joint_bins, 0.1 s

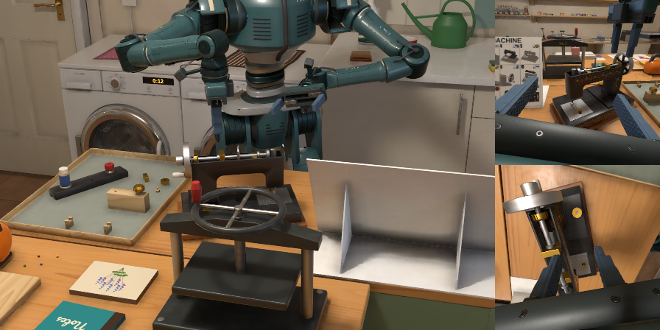R joints 78 54 -66 92 -97 104 -43, 493 -315 245, 0 0 -100, -98 19 0, 47. L joints 63 27 -103 125 -33 -62 -98, 414 -74 229, 76 -64 -6, -64 -74 -21, 110. Torso joints 500. Base. Camera 2088 -742 888, -87 27 -42, 31 95 -3

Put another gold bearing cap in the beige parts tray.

129 122 127 116 125 126 122 110 128 128 128 128 128 128 128 254 128 128 128 128
